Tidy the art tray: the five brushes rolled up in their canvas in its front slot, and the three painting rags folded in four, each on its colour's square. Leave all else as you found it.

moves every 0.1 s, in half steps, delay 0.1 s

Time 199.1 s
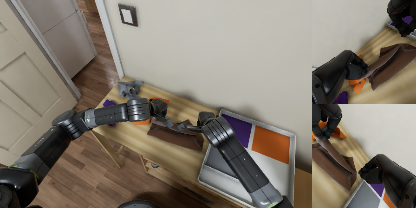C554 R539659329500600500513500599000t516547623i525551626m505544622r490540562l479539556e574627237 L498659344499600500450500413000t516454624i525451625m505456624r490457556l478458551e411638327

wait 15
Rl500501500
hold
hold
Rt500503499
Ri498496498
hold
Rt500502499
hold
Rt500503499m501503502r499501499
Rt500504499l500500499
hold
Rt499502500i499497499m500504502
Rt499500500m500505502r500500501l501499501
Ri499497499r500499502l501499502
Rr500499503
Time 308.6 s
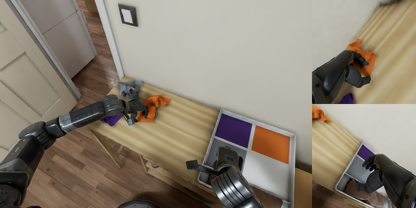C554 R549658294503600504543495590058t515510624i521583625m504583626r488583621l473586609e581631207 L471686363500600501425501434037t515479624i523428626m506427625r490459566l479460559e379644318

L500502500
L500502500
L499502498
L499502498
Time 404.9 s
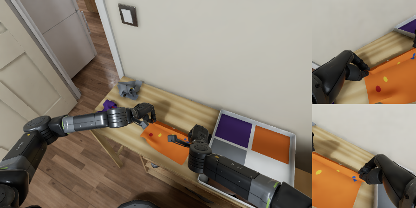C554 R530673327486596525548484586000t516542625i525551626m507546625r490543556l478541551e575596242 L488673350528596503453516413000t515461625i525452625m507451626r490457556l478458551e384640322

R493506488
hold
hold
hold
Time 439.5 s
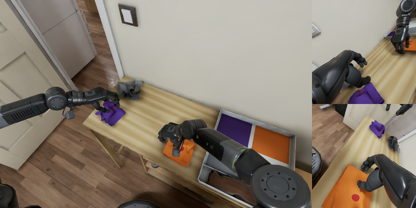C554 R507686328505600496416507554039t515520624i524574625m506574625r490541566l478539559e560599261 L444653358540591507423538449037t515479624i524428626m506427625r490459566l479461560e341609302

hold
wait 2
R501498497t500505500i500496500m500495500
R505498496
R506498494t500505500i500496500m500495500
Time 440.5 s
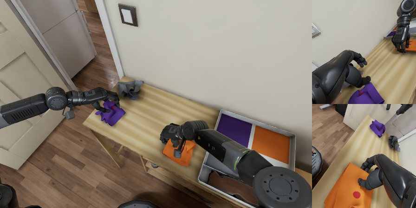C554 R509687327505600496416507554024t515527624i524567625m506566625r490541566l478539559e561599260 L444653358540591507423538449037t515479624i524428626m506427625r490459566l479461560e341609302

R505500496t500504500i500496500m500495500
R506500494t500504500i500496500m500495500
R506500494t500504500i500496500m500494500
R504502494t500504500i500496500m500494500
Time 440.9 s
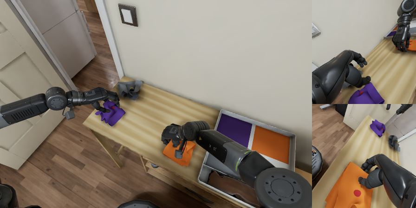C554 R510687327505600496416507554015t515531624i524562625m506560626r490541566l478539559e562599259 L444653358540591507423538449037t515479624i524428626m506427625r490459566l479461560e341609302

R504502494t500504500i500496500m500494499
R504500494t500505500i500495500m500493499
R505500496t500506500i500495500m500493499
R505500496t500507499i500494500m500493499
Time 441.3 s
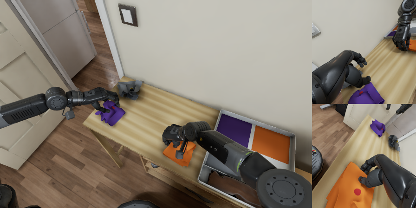C554 R510687326505600496416507554009t515533625i524559626m507556626r490541566l478539559e562599259 L444653358540591507423538449037t515479624i524428626m506427625r490459566l479461560e341609302

Rt500503499i500493500m499497499
Ri499493499
Ri499491498
Rt500507498i499496498m500495498
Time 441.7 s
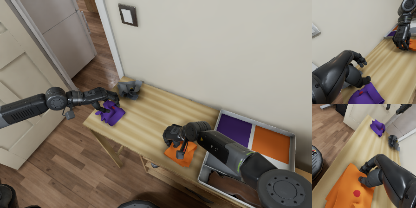C554 R510687326505600496416507554007t515532625i524554626m506554627r490541566l478539559e562599258 L444653358540591507423538449037t515479624i524428626m506427625r490459566l479461560e341609302

Rt501512497i498495498m500493497r500500499l501500499
Rt501517495i497494497m500492496r500500497l501500497
Ri498493497m499492496
Rr500500497
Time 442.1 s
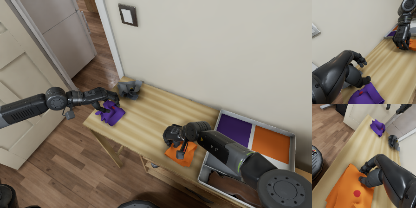C554 R511687326505600496416507554004t515533625i524553626m507552626r490541564l479539557e562599258 L444653358540591507423538449037t515479624i524428626m506427625r490459566l479461560e341609302

Rr500500497l501500498
Rl501501498
Rr500500497l500501498e502512499
Rr500500497l500500498e511532490
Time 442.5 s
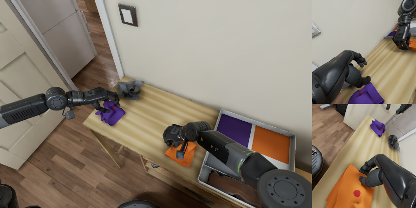C554 R511686326506600496416507554003t514534625i524552625m506552626r491540561l479540555e562599258 L444653358540591507423538449037t515479624i524428626m506427625r490459566l479461560e341609302

R501502497l500500498e519550481
Rr499501497l500501498e518558479
Re512560481
Rl500501499e507564483
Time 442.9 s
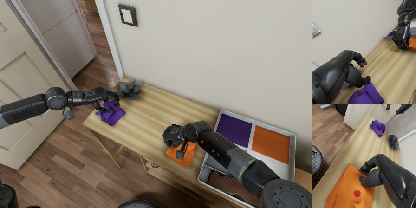C554 R511686326506600496416507554003t514534625i524552625m506552626r490541557l479541552e565607255 L444653358540591507423538449037t515479624i524428626m506427625r490459566l479461560e341609302

Rr500501499l500501499e504564482
Re500566483
Rr500502499e496566482
Re490566484
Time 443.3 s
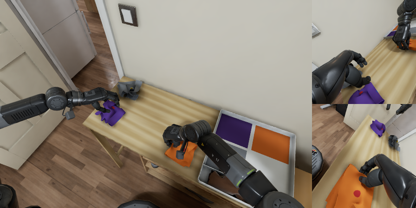C554 R510686326505600496416507554003t514534625i524552625m506552626r490542556l478542551e566620251 L444653358540591507423538449037t515479624i524428626m506427625r490459566l479461560e341609302

Re486566484
Re480568486
Re474566488
Re469566490
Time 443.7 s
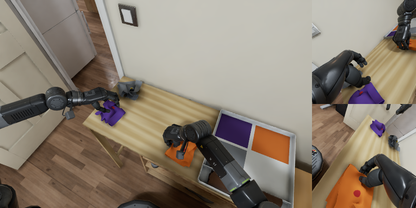C554 R510686326505600496416507554002t514535625i524552625m506552626r490543556l478542551e564634248 L444653358540591507423538449037t515479624i524428626m506427625r490459566l479461560e341609302

Re465564491
Re459562492
Re453560494
Re450556497
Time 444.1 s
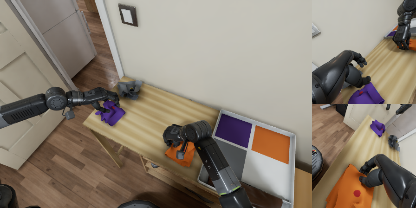C554 R510686326505600496416506554002t514535625i524552625m506552626r490543556l478542551e557647246 L444653358540591507423538449037t515479624i524428626m506427625r490459566l479461560e341609302

Re446554498
Re441550500
Re437544502
R505490496e446532504
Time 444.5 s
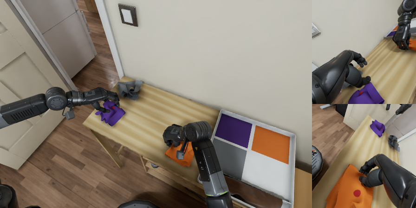C554 R511686326505600496416506554002t514535625i524552625m506552626r490543556l478542551e546658245 L444653358540591507423538449037t515479624i524428626m506427625r490459566l479461560e341609302

R510470492500502500500e474514505
R521448486503504503500t502513496e503498501
R532428482506506506500
R541418479508508510500
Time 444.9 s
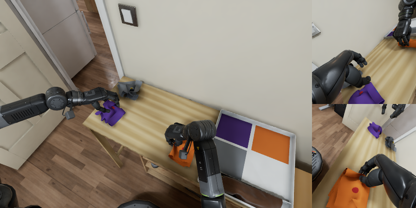C554 R513679324504600498417504555000t514537624i524551625m506551625r490543556l478542551e540662246 L444653358540591507423538449037t515479624i524428626m506427625r490459566l479461560e341609302

R546420475507508512500
R549424476509512512500
R553428477509516512500
R556444478510520511500
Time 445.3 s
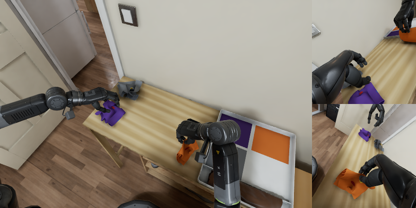C554 R523662320495600504422494562000t514537624i524551625m506551625r490543556l478542551e546659243 L444653358540591507423538449037t515479624i524428626m506427625r490459566l479461560e341609302

R557466482512526509500
R556484484511530507500e509518465
R559488487511532507500
R557488488512532509500
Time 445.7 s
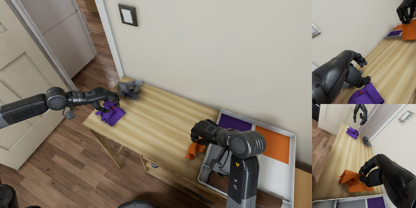C554 R535655317491599514436483575000t514537624i524551625m506551625r490543556l478542551e551660237 L444653358540591507423538449037t515479624i524428626m506427625r490459566l479461560e341609302

R557486488513532508500
R555486489513532506500
R554488491511532507500
R554488491511532507500
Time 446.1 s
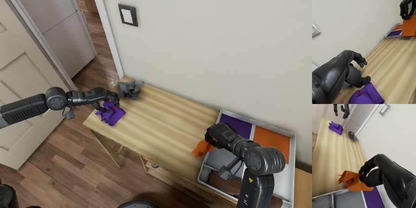C554 R547652315490596526457473586000t514537624i524551625m506551625r490543556l478542551e552664229 L444653358540591507423538449037t515479624i524428626m506427625r490459566l479461560e341609302

R554488489511530507500
R558490490513530506500
R566492493512532504500
R573496495511532502500
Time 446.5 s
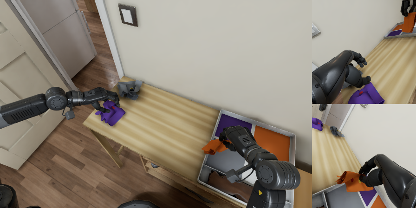C554 R559650314492593536480463591000t514537624i524551625m506551625r490543556l478542551e552666224 L444653358540591507423538449037t515479624i524428626m506427625r490459566l479461560e341609302

R578500497510532498500
R583504500512534498500
R587504500512534498500
R587504499510534498500
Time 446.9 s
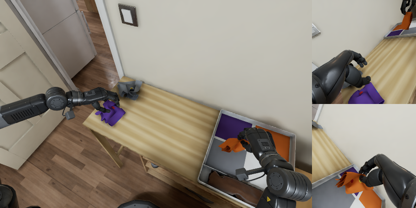C554 R577650315502590544502456590000t514537624i524551625m506551625r490543556l478542551e551668220 L444653358540591507423538449037t515479624i524428626m506427625r490459566l479461560e341609302

R585500501509534497500
R582500502511532496500
R581500501512532498500
R579500501512532498500e480504528
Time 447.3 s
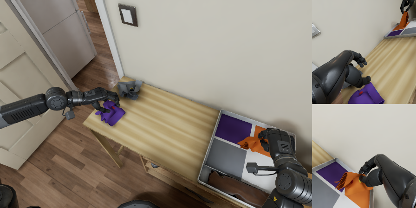C554 R596651315515586549523449583000t514537624i524551625m506551625r490543556l478542551e550668221 L444653358540591507423538449037t515479624i524428626m506427625r490459566l479461560e341609302

R573500501509530497500e473504542
R556502503508524497500e478500533
R541502502506518498500
R525498499504510499500
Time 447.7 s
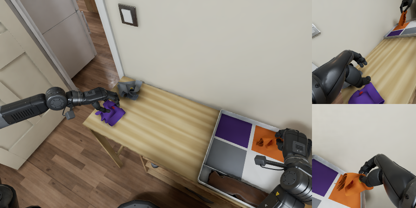C554 R610651316525583550537444574000t514537624i524551625m506551625r490543556l478542551e546668227 L444653358540591507423538449037t515479624i524428626m506427625r490459566l479461560e341609302

hold
hold
hold
hold
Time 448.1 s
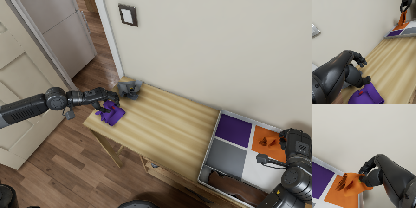C554 R613651316527582550539443572000t514537624i524551625m506551625r490543556l478542551e546668228 L444653358540591507423538449037t515479624i524428626m506427625r490459566l479461560e341609302

hold
hold
hold
hold
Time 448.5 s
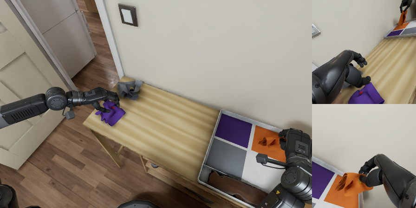C554 R613651316527582550539443572000t514537624i524551625m506551625r490543556l478542551e546668228 L444653358540591507423538449037t515479624i524428626m506427625r490459566l479461560e341609302

hold
hold
R508500505502500499500
R516502514506500498500
R523506522507500495500
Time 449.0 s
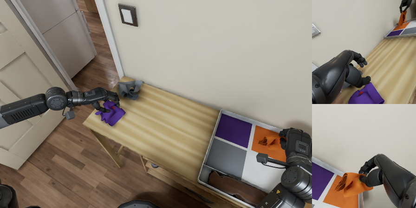C554 R614651317528581551539442571000t514537624i524551625m506551625r490543556l478542551e546668229 L444653358540591507423538449037t515479624i524428626m506427625r490459566l479461560e341609302

R527508527509498495500
R530508530509498495500
R530506530509498497500
R529506528511498496500
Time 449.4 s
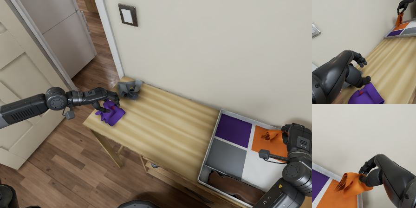C554 R619653324530577556536436568000t514537624i524551625m506551625r490543556l478542551e548666231 L444653358540591507423538449037t515479624i524428626m506427625r490459566l479461560e341609302

R528506526511498494500
R521516518509500495500
R513526508507500495500
R504536494
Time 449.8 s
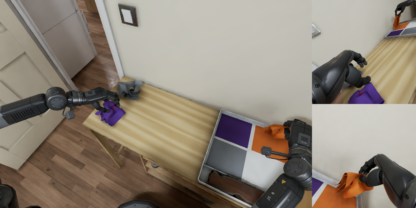C554 R625656329531572562533431564000t514537624i524551625m506551625r490543556l478542551e550663233 L444653358540591507423538449037t515479624i524428626m506427625r490459566l479461560e341609302

R496536484504500499500
R489534476502500499500
R486532473e488522468
R487530475498500501500e491520469
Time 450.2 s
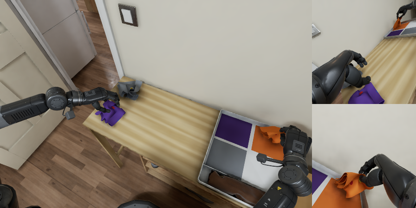C554 R624664326532571563532429563000t514537624i524551625m506551625r490543556l478542551e548666229 L444653358540591507423538449037t515479624i524428626m506427625r490459566l479461560e341609302

R487528477
R491518482
R496510489
R498504494
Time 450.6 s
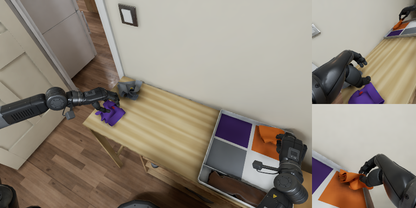C554 R621669322532571562533430564000t514537624i524551625m506551625r490543556l478542551e546670224 L444653358540591507423538449037t515479624i524428626m506427625r490459566l479461560e341609302

hold
hold
hold
hold
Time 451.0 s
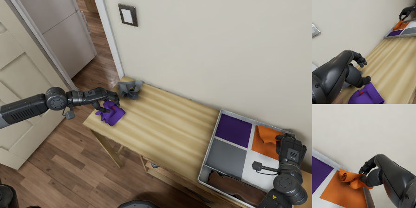C554 R621670321532571562533430564000t514537624i524551625m506551625r490543556l478542551e546670223 L444653358540591507423538449037t515479624i524428626m506427625r490459566l479461560e341609302

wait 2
R496504489499500503500
R492510477497500503500
R489512474496498501500
R489512476496498501500
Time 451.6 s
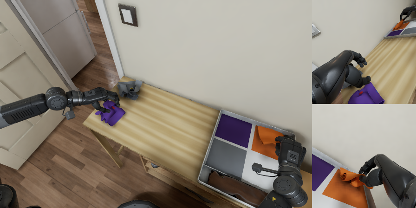C554 R620671319531573561533431564000t514537624i524551625m506551625r490543556l478542551e545671221 L444653358540591507423538449037t515479624i524428626m506427625r490459566l479461560e341609302

R492512477
R493512479499500503500
R495506487
R498500494498500501500
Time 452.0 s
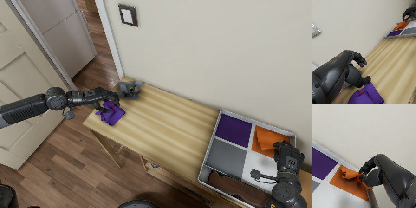C554 R618674314530574560534433566000t514537624i524551625m506551625r490543556l478542551e543673217 L444653358540591507423538449037t515479624i524428626m506427625r490459566l479461560e341609302

hold
hold
hold
hold
R500500500
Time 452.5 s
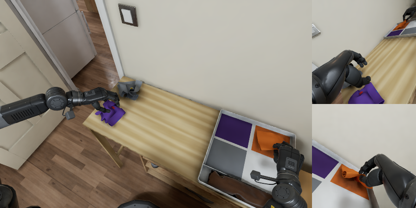C554 R618674314530575560534434567000t514537624i524551625m506551625r490543556l478542551e543674217 L444653358540591507423538449037t515479624i524428626m506427625r490459566l479461560e341609302

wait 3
R502504499
R501512497498500501500
R503518497496500501500
R503520497494500502500
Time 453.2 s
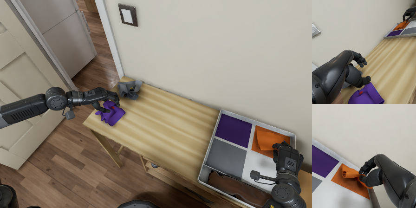C554 R618675314530575559534434567000t514537624i524551625m506551625r490543556l478542551e543674217 L444653358540591507423538449037t515479624i524428626m506427625r490459566l479461560e341609302

R501520497495500504500
R499522498495500504500
R503520501
R503516503496500501500
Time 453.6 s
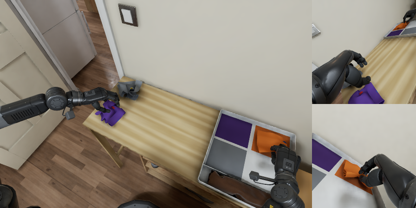C554 R618680313528578556535437570000t514537624i524551625m506551625r490543556l478542551e543674217 L444653358540591507423538449037t515479624i524428626m506427625r490459566l479461560e341609302

R503512501496500501500
R500510500
R500506500498500501500
hold
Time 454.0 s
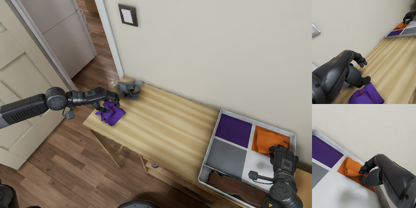C554 R618684314527579555535439571000t514537624i524551625m506551625r490543556l478542551e543673218 L444653358540591507423538449037t515479624i524428626m506427625r490459566l479461560e341609302

hold
hold
R497500492
R495498487
R493498488
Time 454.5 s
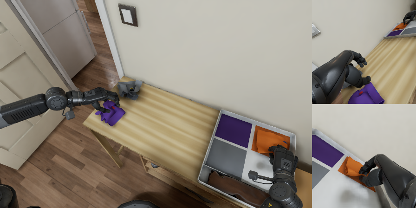C554 R618684314527580554536440571000t514537624i524551625m506551625r490543556l478542551e543674218 L444653358540591507423538449037t515479624i524428626m506427625r490459566l479461560e341609302

R494500489
R495500493500502500500
Re500500494
hold
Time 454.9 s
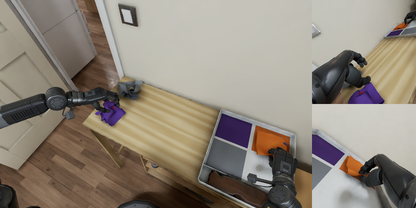C554 R616684312527580554536440571000t514537624i524551625m506551625r490543556l478542551e541675216 L444653358540591507423538449037t515479624i524428626m506427625r490459566l479461560e341609302

hold
R503484503
R505464509501500502500
R509446514499500503500
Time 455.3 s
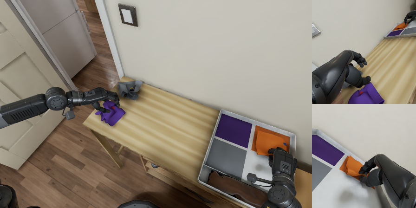C554 R617683312527580554536440571000t514537624i524551625m506551625r490543556l478542551e542674216 L444653358540591507423538449037t515479624i524428626m506427625r490459566l479461560e341609302

R510436516495498504500
R509428514491498505500
R506426511488500507500
R503426508484500508500
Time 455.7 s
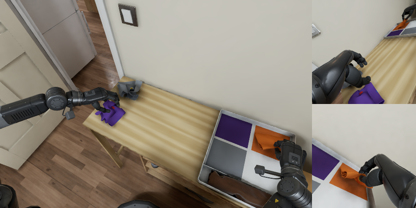C554 R618670315525582551537443573000t514537624i524551625m506551625r490543556l478542551e546670222 L444653358540591507423538449037t515479624i524428626m506427625r490459566l479461560e341609302

R499426503482500509500
R491442488478500510500e536464517
R483460472475500513500
R480472463473500514500
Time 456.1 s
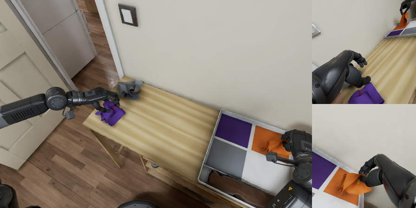C554 R617656315519590539541457580000t514537624i524551625m506551625r490543556l478542551e553662229 L444653358540591507423538449037t515479624i524428626m506427625r490459566l479461560e341609302

R477478459473500514500
R474488452475500513500
R471498449475500513500
R473504448477500513500
